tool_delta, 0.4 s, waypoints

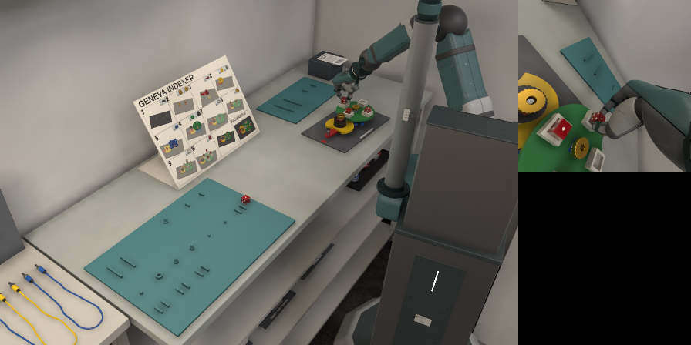R 312 875 1631, 20 96 22, -73 0 68, 6, tips 15 31 124, 16 60 126, 7 45 63. Base. Camera 960, 0 60 80, 100 1 0

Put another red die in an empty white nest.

R501500503499500501494t501511497i502489497m500500500 B500500500
